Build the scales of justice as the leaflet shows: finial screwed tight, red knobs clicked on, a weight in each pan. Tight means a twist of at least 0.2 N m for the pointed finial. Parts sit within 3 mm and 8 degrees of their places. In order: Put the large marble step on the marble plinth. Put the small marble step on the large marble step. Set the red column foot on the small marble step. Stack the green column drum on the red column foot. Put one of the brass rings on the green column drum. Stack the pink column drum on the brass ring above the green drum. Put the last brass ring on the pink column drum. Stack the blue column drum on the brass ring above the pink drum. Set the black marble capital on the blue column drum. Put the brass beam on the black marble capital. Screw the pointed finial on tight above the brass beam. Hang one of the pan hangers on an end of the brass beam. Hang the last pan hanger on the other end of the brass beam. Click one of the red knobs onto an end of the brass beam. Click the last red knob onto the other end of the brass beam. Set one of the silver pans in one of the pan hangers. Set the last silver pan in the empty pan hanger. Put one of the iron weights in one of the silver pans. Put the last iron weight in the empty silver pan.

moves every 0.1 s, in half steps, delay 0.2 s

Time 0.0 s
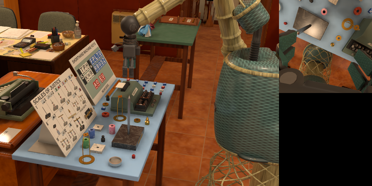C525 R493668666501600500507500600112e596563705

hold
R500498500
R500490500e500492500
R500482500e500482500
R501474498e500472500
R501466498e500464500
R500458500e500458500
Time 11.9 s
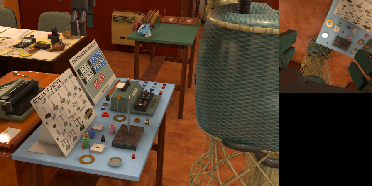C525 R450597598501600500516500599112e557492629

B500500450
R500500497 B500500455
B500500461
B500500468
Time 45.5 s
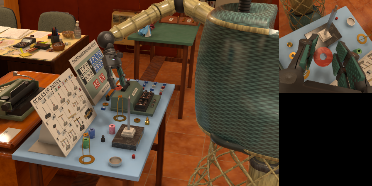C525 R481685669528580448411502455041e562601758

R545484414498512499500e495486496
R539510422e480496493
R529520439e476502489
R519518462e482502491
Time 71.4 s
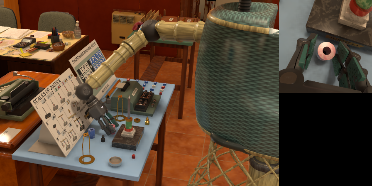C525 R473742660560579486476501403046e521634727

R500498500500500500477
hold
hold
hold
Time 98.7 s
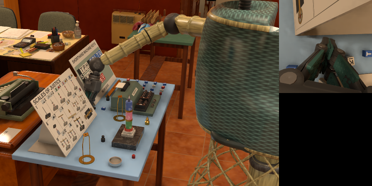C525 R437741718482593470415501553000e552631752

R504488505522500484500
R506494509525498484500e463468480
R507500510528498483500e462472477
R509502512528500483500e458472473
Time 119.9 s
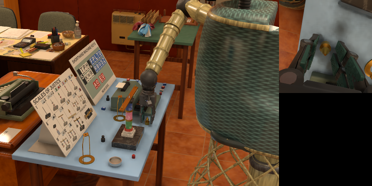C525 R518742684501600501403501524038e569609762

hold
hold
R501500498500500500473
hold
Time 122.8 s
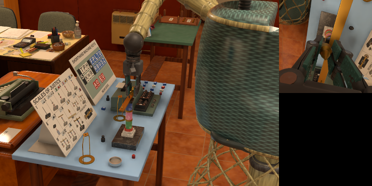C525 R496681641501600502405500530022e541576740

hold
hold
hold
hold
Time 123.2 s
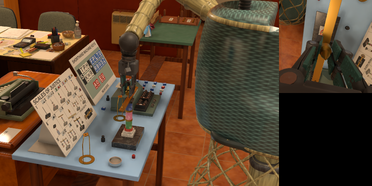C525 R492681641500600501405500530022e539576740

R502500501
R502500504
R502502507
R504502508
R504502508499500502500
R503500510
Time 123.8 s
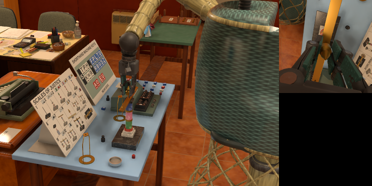C525 R493681642500600501405500530022e540576740

R502502507
R502506504
R500508500
R500508500
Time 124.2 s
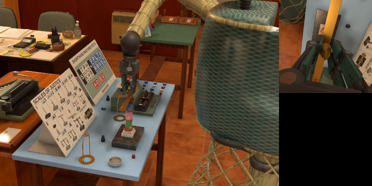C525 R494682644500600501405499530022e542577742

R500510500
R501510498e498512503
R501510498
R498508499
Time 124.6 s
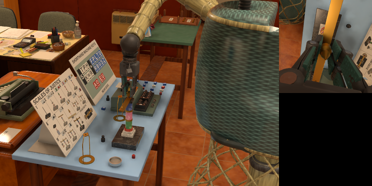C525 R494684644500600501405500530022e542577742

R498506499
hold
hold
R500502500500516500500
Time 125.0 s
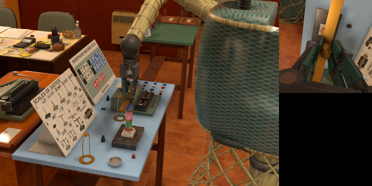C525 R494686644500600501405499530022e541579742

R500500500501536498500e498500499
R500500500501562498500
R500500500501586498500e497498498
R500500500501598498500e499504502
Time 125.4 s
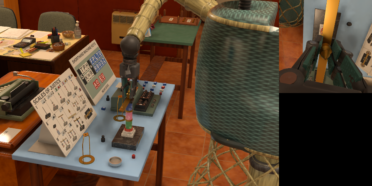C525 R494686644500600501409500542022e541579742

R500500500498600499500
R500500500498600499500e503496500
R500500500500600500500e502498501
R500498500500600500500
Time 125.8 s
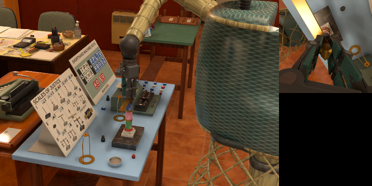C525 R493686644501600501456499590022e541579742

R500498500498600499500e503496500
R500498500498600499500e501502498
R500498500500600500500e502502501
R500498500500600500500
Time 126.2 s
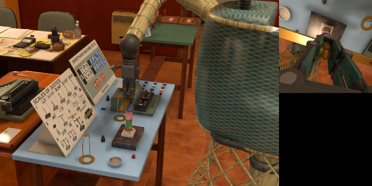C525 R493686645501600500538499593022e541578742

R500498500500600500500e501496498
R500498500500600500500e502500501
R500498500498598499500
R500498500498582499500e503496500
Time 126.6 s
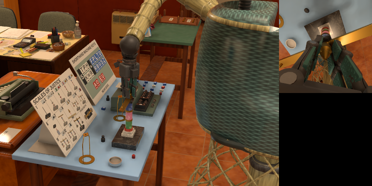C525 R494686645501600500586499551022e542577742

R500498500500560500500
R500498500500534500500
hold
hold
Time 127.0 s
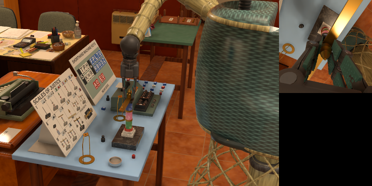C525 R494686645500600499600500493022e542576742

hold
R498498499500500500514
R498498499500500500511
hold
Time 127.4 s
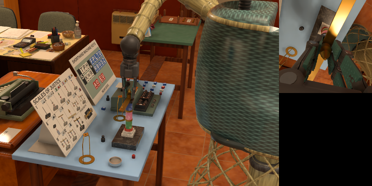C525 R494686645500600499599500488022e542576742

hold
R501500498500490500500e498506499
R501502498503476500500e496506499
R500502497503452500500
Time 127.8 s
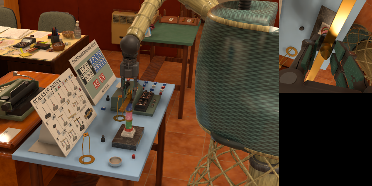C525 R494686645500600499599500488034e542576741

R500500497500422500500e497504498
R500498497500402500500e500506503
R500500500500398500500
R500500500500396500500e497504498
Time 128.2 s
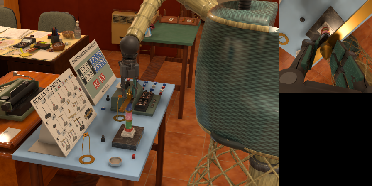C525 R493686644501600500595499532034e541577741

R500500497500396500500e499508502
R500500497500396500500
R500500500500396500500e497504498
R500500500500396500500e499506502
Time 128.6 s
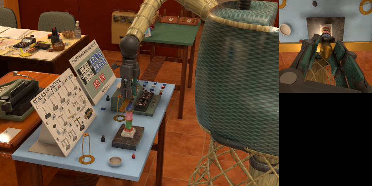C525 R493686644501600501536499593034e541577741

R501500498500396500500e497506498
R500500497500394500500e497502498
R500500497500394500500e498502499
R501500498500396500500e500502500
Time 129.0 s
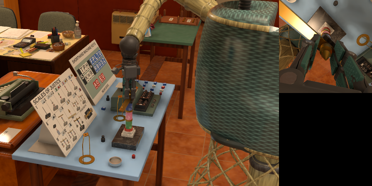C525 R494686644501600501469499595034e541578741

R502498501500396500500e500502500
R502498501500396500500e500502500
R500500500500396500500e500502500
R501500498500396500500e500502500
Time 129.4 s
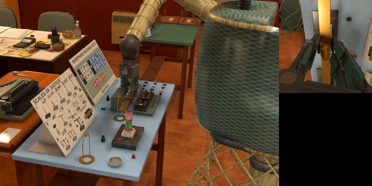C525 R494686644501600502411500546034e541579741

R501500498500396500500e500502500
R500500500500396500500e500502500
R500500500500396500500e502502501
R500498500500396500500e502502501
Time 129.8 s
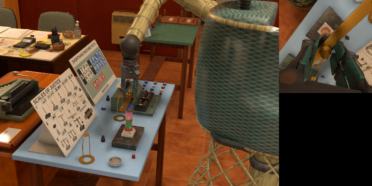C525 R494686644501600502404501471034e541579742

R501500498500396500500
R500500500499396502500e505500504
R500500500500396500500e504506505
R500500500500396500500
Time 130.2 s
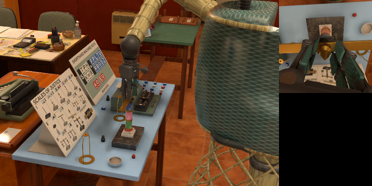C525 R494686644500600502453501412034e541579742

R500500500500396500500e502502501
R500498500500398500500
R500500500500404500500e502504501
R500500500500418500500
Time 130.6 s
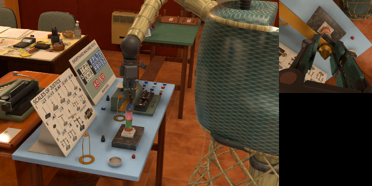C525 R494686644499600501536501407034e542579742

R500500500500438500500e500506500
R498498499500466500500
hold
hold
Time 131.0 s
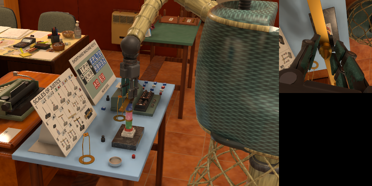C525 R494686644500600501573501432034e542580743

R501500498500500500478
hold
hold
hold
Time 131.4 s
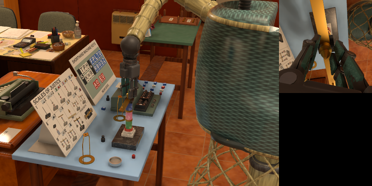C525 R494686644500600501575501434024e542580743

hold
R500500500500510500500
R500500500500526500500
R501500498500550500500e498500499
R501500498500578500500e498502499
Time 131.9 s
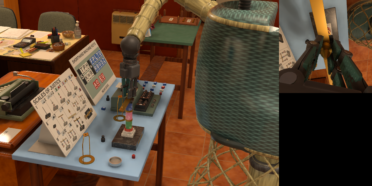C525 R494686644500600500573501432021e542580743

R501500498500596500500e498502499
R501500498500602500500
R501500498500604500500e498500499
R502500497500604500500
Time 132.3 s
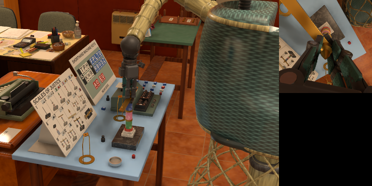C525 R494686644499600501529501404021e542580742

R502500497500604500500e497502498
R501500496500604500500
R501500496500604500500e495504496
R501500496500604500500
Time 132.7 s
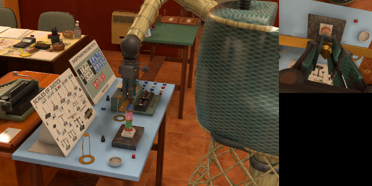C525 R494686644500600502454501411021e541579742

R501500496500604500500e497500498
R501500496500604500500e497502498
R501500496500604500500e497504498
R499500494500604500500
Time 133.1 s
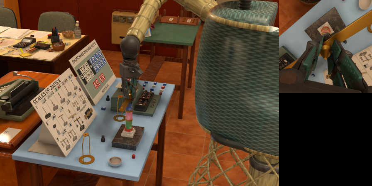C525 R494686645500600502405501469021e541579741

R499500494500604500500e497498498
R499500494500604500500e500502503
R498500496499604502500e502502501
R498500496499606502500e502500501
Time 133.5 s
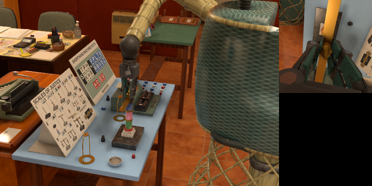C525 R494686645501600502411500545021e540578741

R498500496500606500500
R498500496500604500500e500498500
R498500496500604500500e500502500
R497500498500604500500e500500500
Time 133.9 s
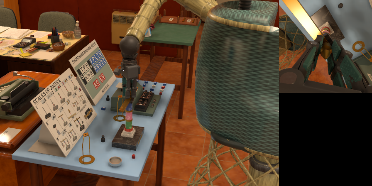C525 R494686644501600501468499595021e541578741

R497500498500604500500e500498500
R497500498500604500500e502498501
R498500499500604500500e501494498
R498500499500604500500e500496497
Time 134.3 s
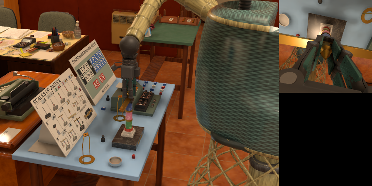C525 R494686644501600501544499590021e541578741

R498500499500606500500e502498501
R498500499500600500500e500500500
R498500499500582500500
R498500499500560500500e500496497
